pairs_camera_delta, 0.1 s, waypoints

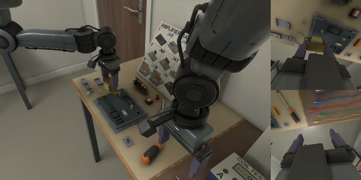R 100 147 454, 0 78 63, 55 53 -65, 94. L -112 -37 879, -1 78 63, 65 48 -59, 59. Base. Camera 630, 0 -78 -63

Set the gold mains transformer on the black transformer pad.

R: position x=+0 y=+0 z=+0 | L: position x=-10 y=+36 z=-22 rotation rx=-0.3 ry=+3.0 rz=+2.0 grip=-10 | base forward=+0 left=+0 turn_left=+0.0
